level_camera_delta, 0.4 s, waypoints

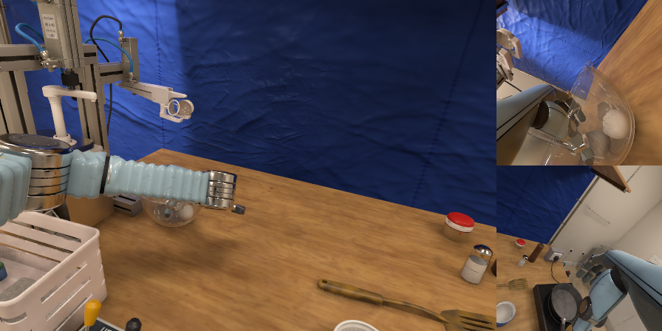R 227 -15 131, 0 100 0, 92 0 39, 108, tips 16 23 126, 25 155 127, 7 155 127, -11 156 122, -28 156 103. L -178 406 656, -50 87 3, 39 25 -88, 56, tips 16 -53 128, 25 -125 127, 6 -126 127, -11 -126 123, -27 -126 106. Camera 465, 3 41 91, 100 -7 0

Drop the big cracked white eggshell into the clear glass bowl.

R500500500 L510479502500501500501t500501500i500499500m500500500r500499500l500498500
